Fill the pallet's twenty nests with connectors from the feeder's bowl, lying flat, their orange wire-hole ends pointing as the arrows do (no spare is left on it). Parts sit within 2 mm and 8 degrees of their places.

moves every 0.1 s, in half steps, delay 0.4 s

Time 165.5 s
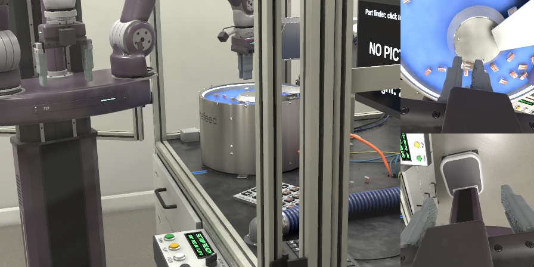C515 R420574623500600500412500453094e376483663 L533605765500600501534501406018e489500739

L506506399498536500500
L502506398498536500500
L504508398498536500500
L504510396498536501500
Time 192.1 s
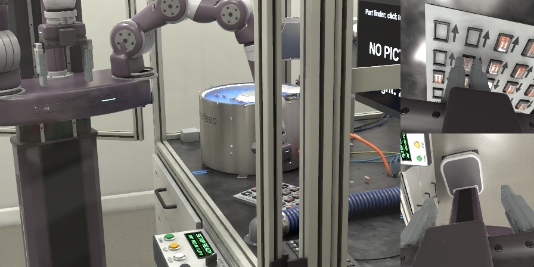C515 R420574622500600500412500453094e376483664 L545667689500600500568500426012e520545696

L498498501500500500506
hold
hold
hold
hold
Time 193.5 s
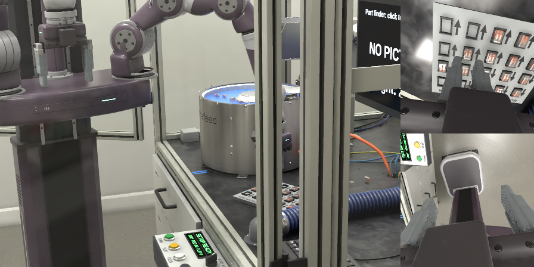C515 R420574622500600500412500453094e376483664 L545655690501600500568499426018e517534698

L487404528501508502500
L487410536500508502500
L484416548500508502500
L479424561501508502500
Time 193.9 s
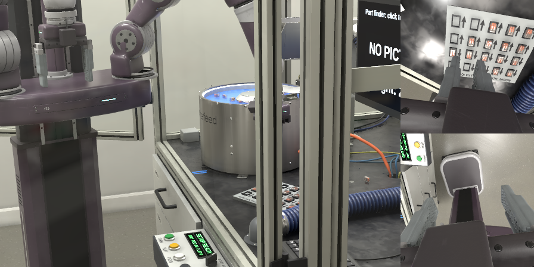C515 R420574622500600500412500453094e376483664 L544635694501600500565499424022e509517702

L475432570502508500500
L473444578502508500500
L474456584501508502500
L473468588501508502500
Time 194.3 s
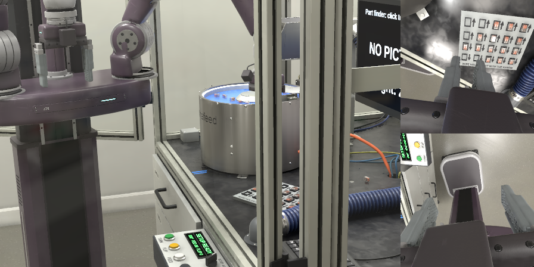C515 R420574622500600500412500453094e376484664 L541617703500600499560499420022e499504710

L470478591501508502500
L471484594502508500500
L473484596502508500500
L470486598502508500500
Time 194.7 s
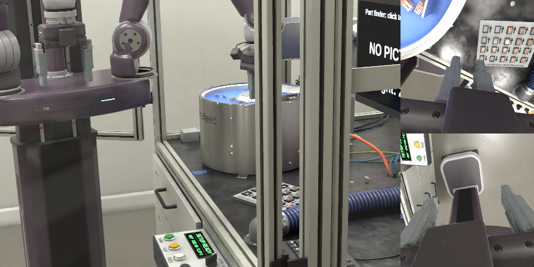C515 R420574622500600500412500453094e376484664 L535607721500600499555499416022e490497719

L466492597502506500500
L471506588
L476522574
L485538552504502501500
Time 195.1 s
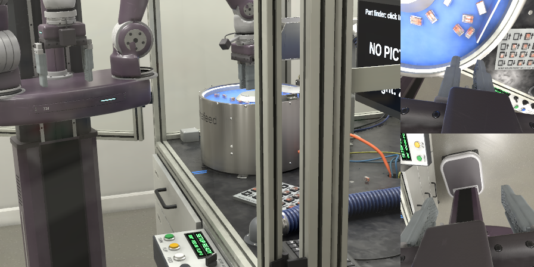C515 R420574623500600500412500453094e376483664 L530604741500600499550499413022e485495728

L491546529
L495542513502500500500
L497530505
L496514501
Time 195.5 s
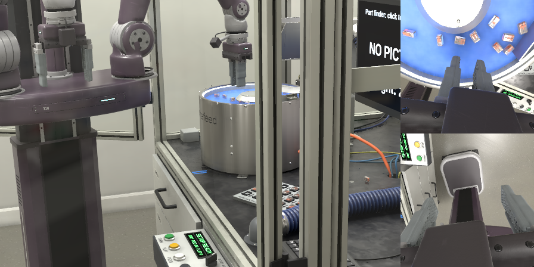C515 R420574623500600500412500453094e376483664 L525608757500600499549499413022e486497736

hold
hold
hold
L500500498
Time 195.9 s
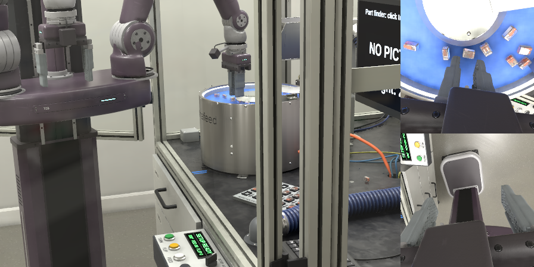C515 R420574623500600500412500453094e376483664 L524615759500600500548500413022e489501739

L500504498
L497508497500502500500
L497510497
L499510498500502500500
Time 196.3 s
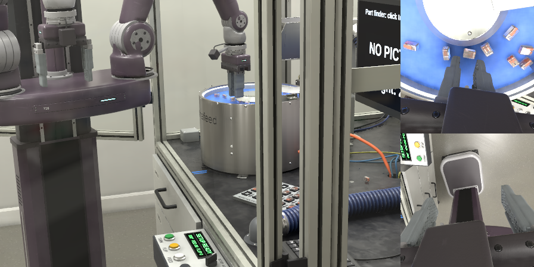C515 R420574623500600500412500453094e376483664 L524616758500600500549500413022e489501739

L499510498
L498508500
L498506500
hold
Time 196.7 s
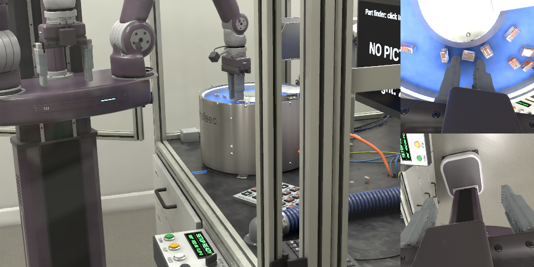C515 R420574623500600500412500453094e376483664 L524618758500600500547500412022e491502739

hold
L496498499500500500492
hold
L498498500
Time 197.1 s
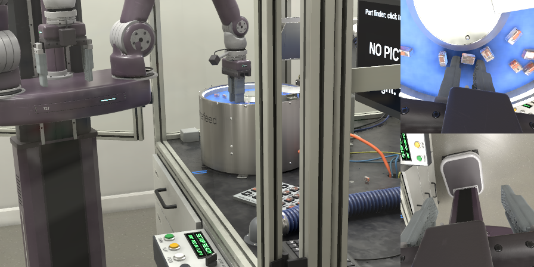C515 R420574623500600500412500453094e376483664 L524619758500600500547500412022e492503740

hold
hold
hold
hold
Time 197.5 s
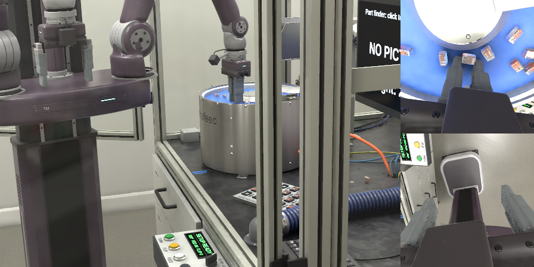C515 R420574623500600500412500453094e376483664 L524619758499600500547500412017e491503740

hold
hold
L499498498
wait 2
L496496499
L496486499
L498472500
L498456500
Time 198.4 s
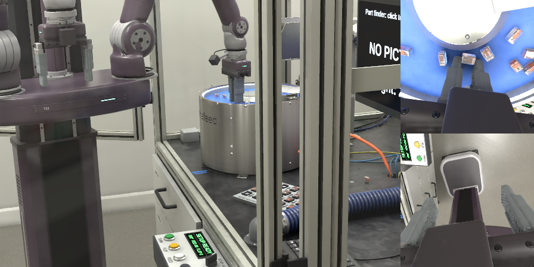C515 R420574623500600500412500453094e376483664 L524619758499600500547500412018e491503740

L499444494
L502440466500504500500
L505448435500508500500
L505472411500518500500
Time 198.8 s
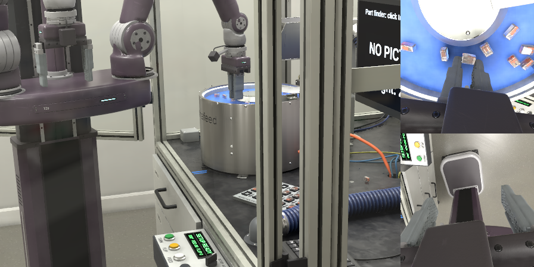C515 R420574623500600500412500453094e376483664 L524614758500600500547500412018e488500738

L504494400498528501500
L505506402498532501500
L506510409498536500500
L507510413498538500500
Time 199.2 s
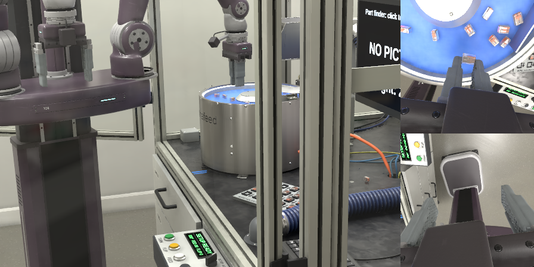C515 R420574623500600500412500453094e376483664 L525604746500600501541501409018e483494729

L506510415498538500500
L506514415498538500500
L506520417496538499500
L503528418496538499500
